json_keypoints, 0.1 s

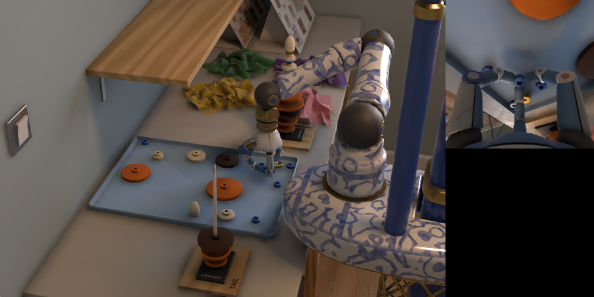R 334 -163 21, 0 0 -100, 50 -87 0, 16, tips 0 -17 132, 14 8 132, -14 7 131. Base. Camera -99 1492 1184, 27 -80 -54, -95 -32 -1
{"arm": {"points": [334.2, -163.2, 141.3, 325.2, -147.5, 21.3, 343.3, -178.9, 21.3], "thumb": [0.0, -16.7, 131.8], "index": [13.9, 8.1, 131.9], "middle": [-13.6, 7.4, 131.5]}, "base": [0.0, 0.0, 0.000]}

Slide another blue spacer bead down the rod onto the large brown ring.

{"arm": {"points": [333.2, -161.5, 154.1, 327.6, -152.1, 34.1, 338.4, -170.7, 34.1], "thumb": [0.0, -11.5, 129.0], "index": [6.6, 3.7, 127.0], "middle": [-6.6, 4.3, 126.9]}, "base": [0.2, 0.0, 0.000]}
